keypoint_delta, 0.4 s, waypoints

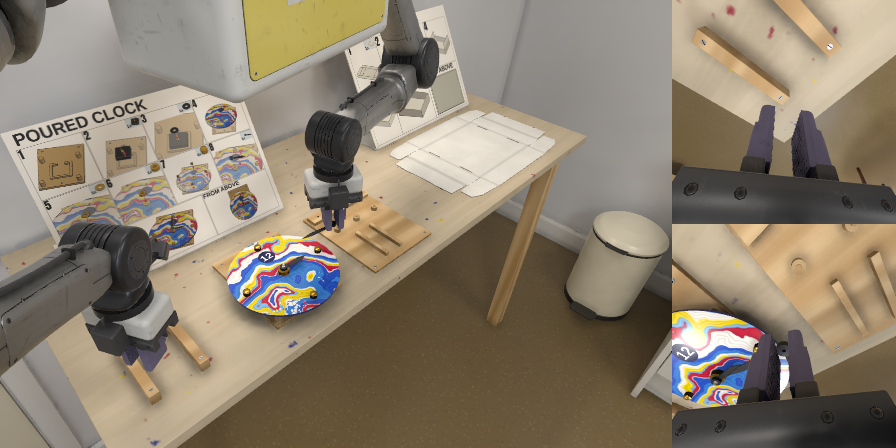R 2 544 688, 0 100 0, 97 0 25, 12. L -248 529 380, 0 100 0, 96 0 -29, 20. Base. Camera 624, 1 63 78, 100 -1 0

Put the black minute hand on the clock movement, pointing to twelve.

R464490461510500516486500486 L500500500 B500500500
